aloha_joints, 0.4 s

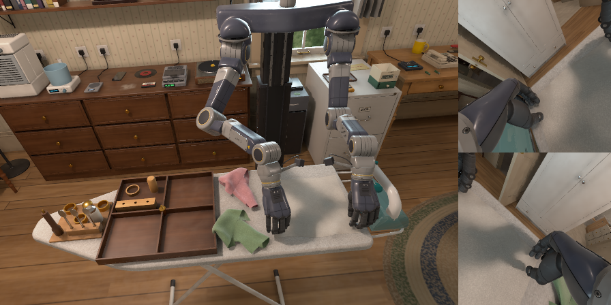R joints 25 53 -64 65 30 -59 26, 651 -134 903, 1 -1 -100, 99 14 1, 22, tips 15 26 124, 21 62 127, 4 65 125, -13 68 123, -29 70 111. L joints -8 41 -3 62 0 -65 2, 658 103 903, 1 0 -100, -99 14 -1, 22, tips 15 -29 126, 21 -65 128, 4 -68 128, -13 -68 123, -29 -70 111. Torso joints 644. Base. Camera 1173 -302 1649, -77 3 -64, 8 100 -5
[-0.135, 0.710, -0.049, 1.087, 0.008, -1.138, 0.043, 0.23, 0.015, -0.029, 0.126, 0.021, -0.065, 0.128, 0.004, -0.068, 0.128, -0.013, -0.068, 0.123, -0.029, -0.070, 0.111, 0.436, 0.927, -1.122, 1.142, 0.531, -1.036, 0.451, 0.23, 0.015, 0.026, 0.124, 0.021, 0.062, 0.127, 0.004, 0.065, 0.125, -0.013, 0.068, 0.123, -0.029, 0.070, 0.111, 0.644, 0.000, 0.000, 0.000]

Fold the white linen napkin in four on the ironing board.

[-0.135, 0.738, -0.049, 1.048, 0.009, -1.141, 0.041, 0.52, 0.015, -0.014, 0.124, 0.021, -0.080, 0.126, 0.004, -0.080, 0.125, -0.012, -0.080, 0.122, -0.027, -0.081, 0.110, 0.425, 0.938, -1.118, 1.126, 0.546, -1.049, 0.445, 0.52, 0.015, 0.015, 0.125, 0.021, 0.078, 0.125, 0.004, 0.080, 0.125, -0.012, 0.080, 0.122, -0.027, 0.081, 0.110, 0.644, 0.000, 0.000, 0.000]
